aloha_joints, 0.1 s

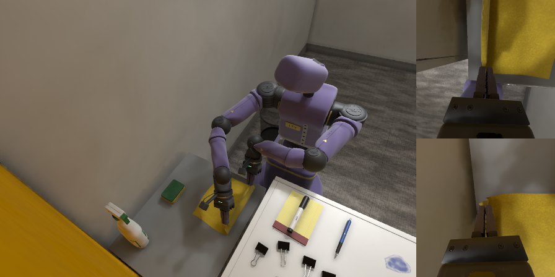R joints 93 32 -87 70 77 -45 45, 583 -95 66, 51 34 -79, 2 -93 -38, 2. L joints 105 -7 -103 93 64 -91 96, 388 -89 68, 43 13 -89, -8 -98 -18, 2. Torso joints 110. Camera 894 130 970, -52 -42 -75, -54 84 -9
[1.824, -0.129, -1.790, 1.623, 1.124, -1.582, 1.675, 0.03, 1.628, 0.560, -1.523, 1.217, 1.343, -0.783, 0.782, 0.03, 0.110]

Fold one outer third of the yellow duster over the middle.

[1.764, -0.153, -1.787, 1.575, 1.053, -1.481, 1.683, 0.00, 1.607, 0.586, -1.522, 1.180, 1.356, -0.797, 0.732, 0.00, 0.110]
